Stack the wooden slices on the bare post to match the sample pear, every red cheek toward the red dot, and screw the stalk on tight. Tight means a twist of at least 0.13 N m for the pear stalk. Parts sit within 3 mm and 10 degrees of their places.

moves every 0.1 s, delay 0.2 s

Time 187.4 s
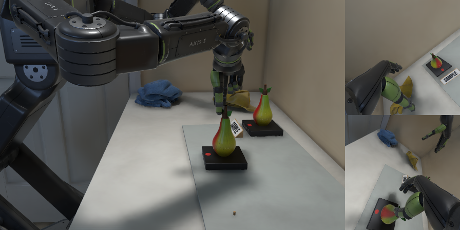C519 R528560442500600500518500598049t514513625i524576626m506577625r490540566l479539559e467517375 L548534521500600500400500504096t515512623i521394624m504394625r487393622l472396602e486521580

R510499495t495506499
R507500495t493504499
R506501499t492502499
R507501504501499499500t491501499
R509502504t490501500
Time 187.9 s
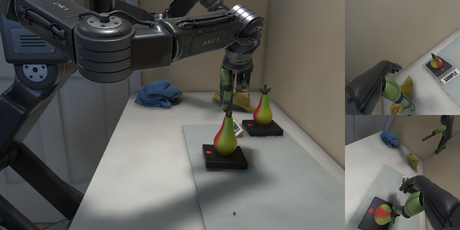C519 R533560444499600499510501599042t521519624i524576626m506577625r490540566l479539559e472517379 L548534522500600500400500504096t515512623i521394624m504394625r487393622l472396602e486521580

R511501500t491500500
R508499490500495500500t496498500e506496504
R502498481500489500500t503498501e504495502
R493499476500484500500e500497498
R484501476500481500500t504499500e497499496
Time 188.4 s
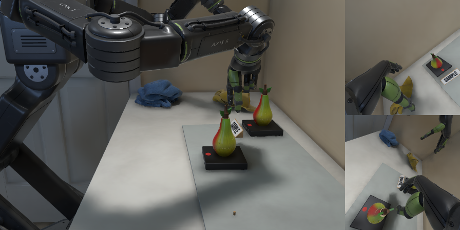C519 R538560444500600500509500600041t511520624i524576626m506577625r490540566l479539559e475517382 L548534521500600500400500504096t515512623i521394624m504394625r487393622l472396602e487521580

R480503482500480500500e497500497
R481502490500480500500
R488503496500487500500
R495501500500495500500
hold
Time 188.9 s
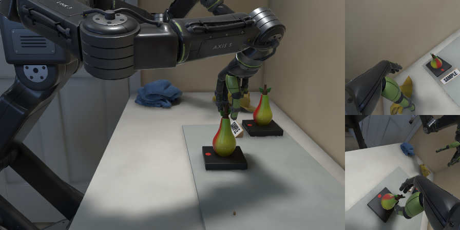C519 R531561433500600500473500596043t515518624i524576626m506577625r490540566l479539559e473516380 L548534521500600500400500504096t515512623i521394624m504394625r487393622l472396602e486521580

hold
hold
Rt500504500i500495500m500495500
hold
Rt500504500i500495500m500495500
Rt500503500i500495500m500495500
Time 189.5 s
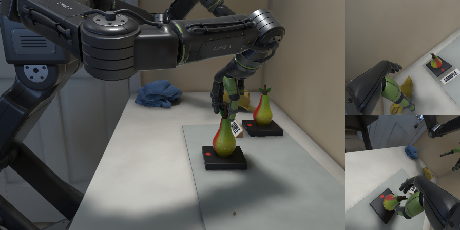C519 R530562433500600501469500595042t515519624i524575626m506575625r490540566l479539559e473516381 L548534521500600500400500504096t515512623i521394624m504394625r487393622l472396602e486521580

Rt500503500i500495500m500495500
Rt500503500i500494500m500495500
Rt500503500i500494500m500495500
Rt500504500i500494500m500495500
Ri500494500m500495500
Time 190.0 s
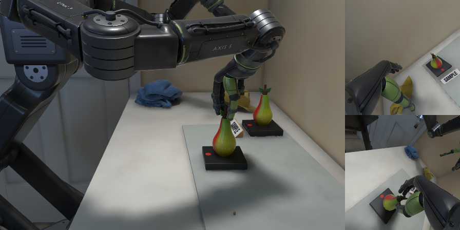C519 R530562433500600500469500595027t515524624i524566626m506567625r490540566l479539559e473516381 L548534521500600500400500504096t515512623i521394624m504394625r487393622l472396602e486521580

Rt499504500i500494500m500495500
Rt499504500i500494500m500495500
Rt500504500i500494500m500495500
Rt500504500i500496499m500494499
Rt500504500i500499499m500500499
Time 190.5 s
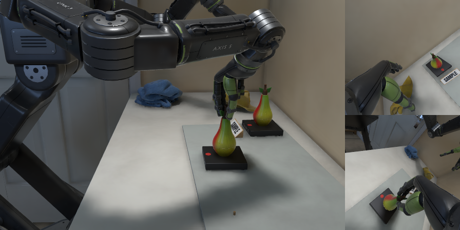C519 R530562433500600500469500595015t515529624i524557626m506560626r490540566l479539559e473516381 L548534521500600500400500504096t515512623i521394624m504394625r487393622l472396602e486521580

Rt500505500
R499500499t501506498i499495498m500495498r500500499
R499501500t501512496i498490497m499490497r500500497l500501498
R499502500t502519492i496486495m499487494l501500497
Rt502519493i497488496r500500497l501500497
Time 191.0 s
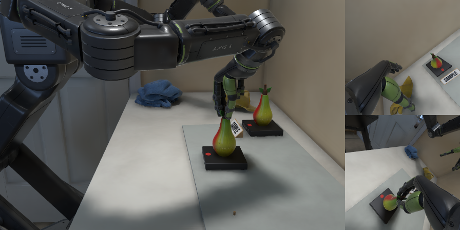C519 R530562433500600501469500595008t515534624i524555626m506558625r490540566l479539559e473516381 L548534521500600500400500504096t515512623i521394624m504394625r487393622l472396602e486521580

R500502499m500489495r500500497l501500497
Rr500500497
R500502499499500500500r500500497l500500498
Rr500501497l500500498
hold
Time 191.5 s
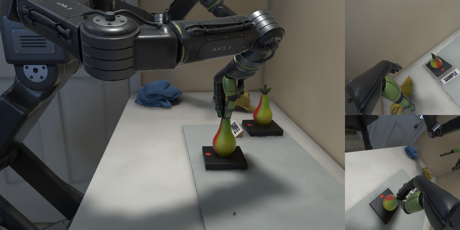C519 R530562433500600501468499595005t515534624i525552625m507556625r490540561l479539555e473517381 L548534522500600500400500504096t515512623i521394624m504394625r487393622l472396602e486521580

R499502499500505500500r500501498l500501498
R499502499500516500500
R499502499499529500500
R499503498499539500500i496491496m498489495r500501499l500501499
R499503498500545500500
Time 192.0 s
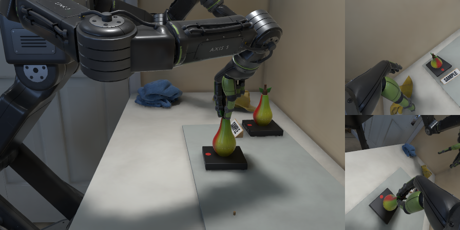C519 R530562433500600501474499597005t515534624i525552625m507556625r490541558l479540552e471517379 L548534522500600500400500504096t515512623i521394624m504394625r487393622l472396602e486521580

R499502498500547500500
R499502498500548500500t504519493m499490495r499501499l500501499
R499503498500548500500
R499503498500547500500m499488495r500502499
R498502498500547500500
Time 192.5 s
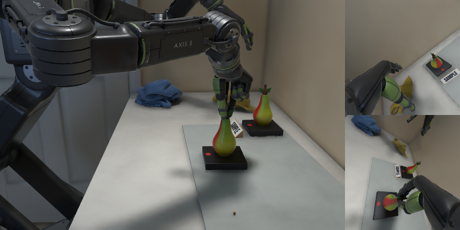C519 R530562433500600500547500588005t513535624i523552625m506557625r490542557l478541551e458516368 L548534522500600500400500504096t515512623i521394624m504394625r487393622l472396602e486522580

R498503498500548501500
R498503498500545501500
R498503498499540500500
R498503498499537501500
R497503498500537501500
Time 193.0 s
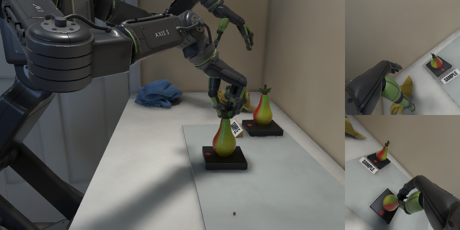C519 R530562434500600501599500514005t512535623i523551625m506558626r490544555l478542550e458519369 L548534522500600500400500504096t515512623i521394624m504394625r487393622l472396602e487521580

R497503498500531501500t508519493
R496504498499521501500
R496504498499514501500
R496503498500513502500
R496503498500513502500
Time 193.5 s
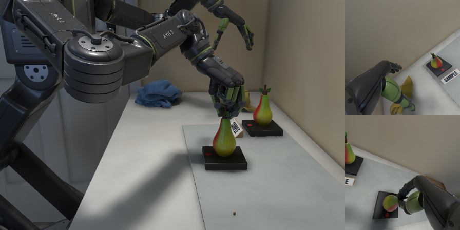C519 R530562433501600500591499459005t512535623i523551625m506558626r490544555l478542550e467525378 L548534522500600500400500504096t515512623i521394624m504394625r487393622l472396602e487521580

R496504499500513502500t509519493i499493497m499486494
R496504499500513501500
R495504499500512501500i499495498
R495503499500512502500
R499499500500499500500
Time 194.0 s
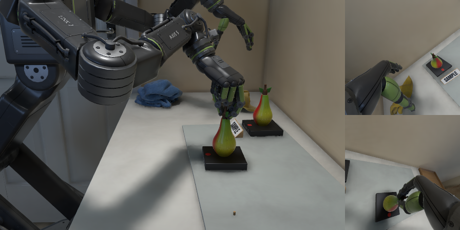C519 R530562433501600500580499440004t514535623i523549624m507559626r490544555l478542550e470527383 L548534522500600500400500504096t515512623i521394624m504394625r487393622l472396602e486521580

hold
Ri499497498m498483491
hold
hold
Rt505516494i499498499m499486493
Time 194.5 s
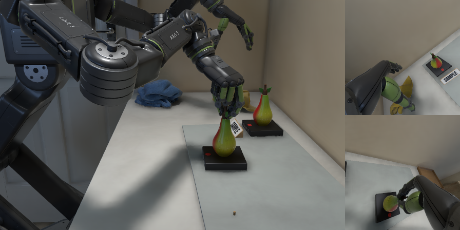C519 R531562433502600500579498438003t515535623i523549624m507558626r490544555l478542550e471528384 L548534521500600500400500504096t515512623i521394624m504394625r487393622l472396602e486521580

R498499499t502507498i500499500m500494498
Rt500499500i500501500m500501500
Rt500497500i500503500m500503500
Rt500496500i500505500m500504500
Rt501486500i502520501m500513499r500498504l500499503
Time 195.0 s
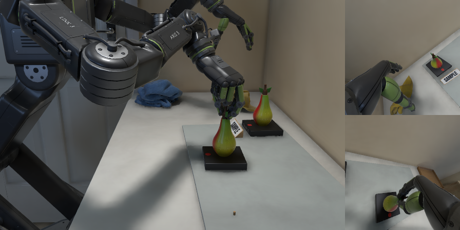C519 R531562433502600500578499438006t514534624i523550624m507560626r490544555l478542550e471528384 L548534522500600500400500504096t515512623i521394624m504394625r487393622l472396602e486521580

Rt501478500i501527500m499521498
Rt501484500i500526500m499517499r500498507l501498506
Ri499513501m500508500r500500504l501499503
Ri500503501m500501500r500500504l501498503
Rt500500501l501499503
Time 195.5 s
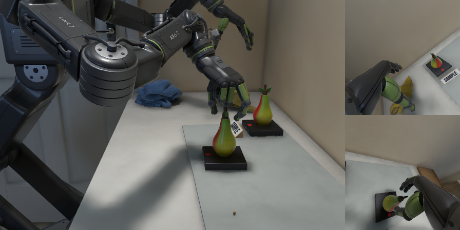C519 R530562433502600500578499438052t515514624i524580624m506581625r490541562l478540555e471528384 L548534521500600500400500504096t515512623i521394624m504394625r487393622l472396602e486521580

Rm500499500r500500502
R499498500r500500502
R499489500r500499501l500500501
R499478501r500499501
R495469503e509486501
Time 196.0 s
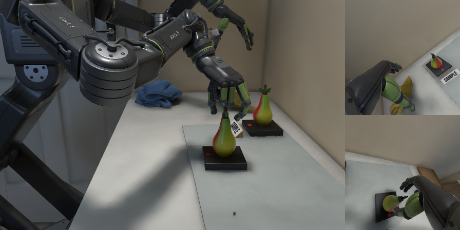C519 R530562433502600500578499438052t515513625i524580625m506581625r490541565l479539559e471528384 L548534521500600500400500504096t515512623i521394624m504394625r487393622l472396602e486521580

R488464506e511476499
R478469510500500501500e511468497
R470479515e511460496
R469487514e509461497
R473490511500500502500e507467500
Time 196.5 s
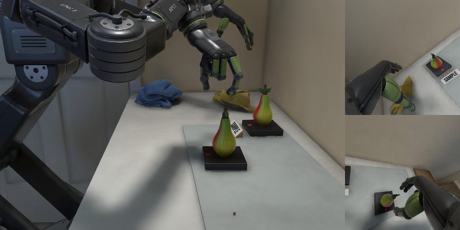C519 R526547436502600500578499438052t515513625i524580625m506580625r490540566l479539559e475518383 L548534521500600500400500504096t515512623i521394624m504394625r487393622l472396602e487521580

R483494506500500502500e504480501
R493498503e502492502
hold
hold
hold
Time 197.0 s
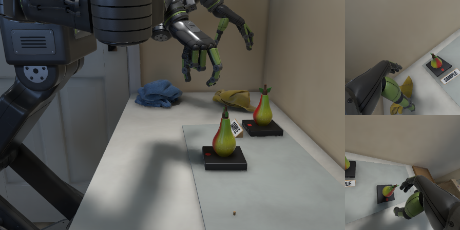C519 R514543441500600500578500438052t515513625i524580625m506580625r490540566l479539559e478504382 L548534522500600500400500504096t515512623i521394624m504394625r487393622l472396602e487522580

hold
hold
hold
hold
hold
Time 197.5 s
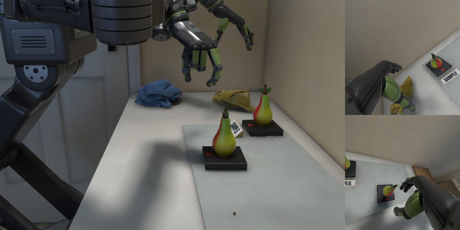C519 R515543441500600500578500438052t515513625i524580625m506580625r490540566l479539559e478504382 L548534522500600500400500504096t515512623i521394624m504394625r487393622l472396602e487522580

hold
hold
hold
hold
hold
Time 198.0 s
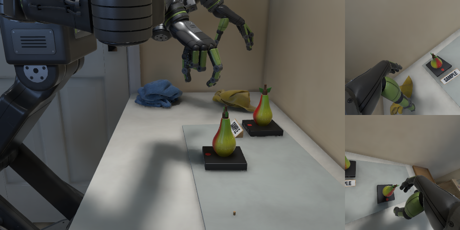C519 R515543440500600500578500438052t515513625i524580625m506580625r490540566l479539559e478504382 L548534522500600500400500504096t515512623i521394624m504394625r487393622l472396602e487522580

done
